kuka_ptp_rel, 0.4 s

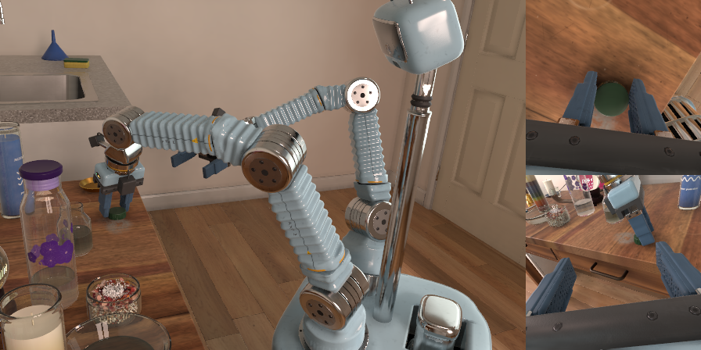R joints -44 14 -21 113 87 46 62, 465 110 872, 23 96 -17, 97 -23 0, 94. L joints -15 16 -16 80 -7 67 153, 575 264 799, 31 -15 -94, -44 -90 0, 39. Torso joints 255. Camera -99 1082 1303, 34 -87 -37, -92 -38 6

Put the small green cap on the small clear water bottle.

R: PTP_REL {A1 -0.60, A2 2.46, A3 1.16, A4 -1.41, A5 2.39, A6 -1.25, A7 -1.14}
L: PTP_REL {A1 -0.67, A2 -0.05, A3 -0.23, A4 -2.67, A5 -0.39, A6 2.60, A7 1.73}
L: GRIP(29.3)
